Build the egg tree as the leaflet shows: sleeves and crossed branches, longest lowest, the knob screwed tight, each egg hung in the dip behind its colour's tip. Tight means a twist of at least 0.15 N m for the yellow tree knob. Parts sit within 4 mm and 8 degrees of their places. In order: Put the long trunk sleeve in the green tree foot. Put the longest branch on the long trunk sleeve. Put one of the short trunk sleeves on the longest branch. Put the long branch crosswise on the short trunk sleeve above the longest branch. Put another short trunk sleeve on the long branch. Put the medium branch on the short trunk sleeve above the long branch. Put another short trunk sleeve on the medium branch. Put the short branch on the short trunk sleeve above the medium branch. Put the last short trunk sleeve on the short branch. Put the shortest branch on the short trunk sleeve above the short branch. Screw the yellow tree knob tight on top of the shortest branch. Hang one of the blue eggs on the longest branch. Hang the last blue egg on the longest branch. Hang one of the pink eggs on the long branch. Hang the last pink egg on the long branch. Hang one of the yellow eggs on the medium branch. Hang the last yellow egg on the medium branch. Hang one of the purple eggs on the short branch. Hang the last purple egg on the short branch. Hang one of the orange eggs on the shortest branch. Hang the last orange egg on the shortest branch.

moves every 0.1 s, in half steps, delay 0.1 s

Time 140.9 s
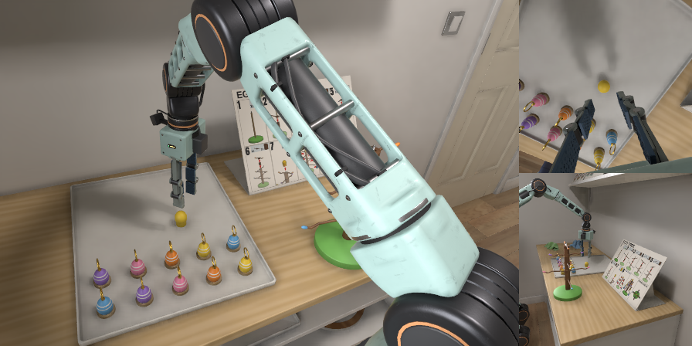C535 R467638426499600500533500595046e499526355

hold
hold
R494528501
R490556500
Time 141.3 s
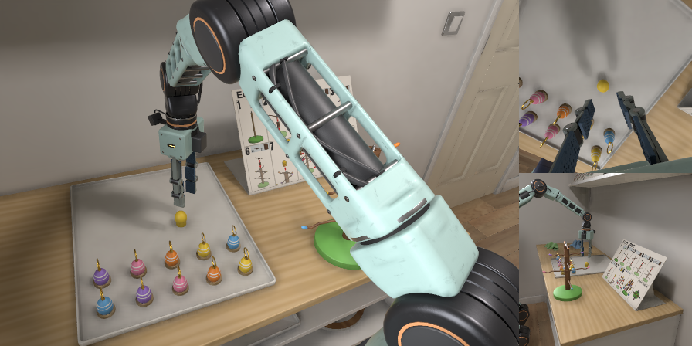C535 R467639427500600500531500595046e498527355

R488572502
R488568502
R488558500e482540509
R492544501
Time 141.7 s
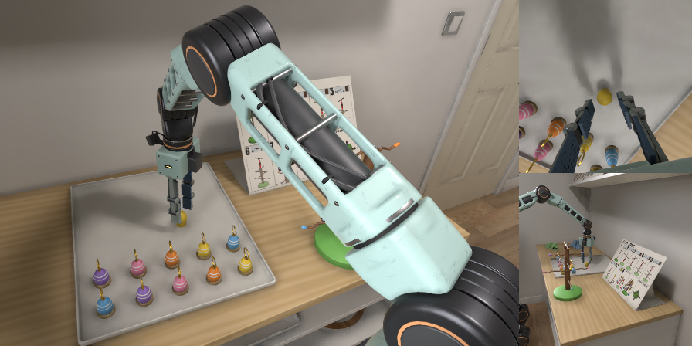C535 R464653427500600500531500595046e495536359

R496522501
R498506500
hold
hold
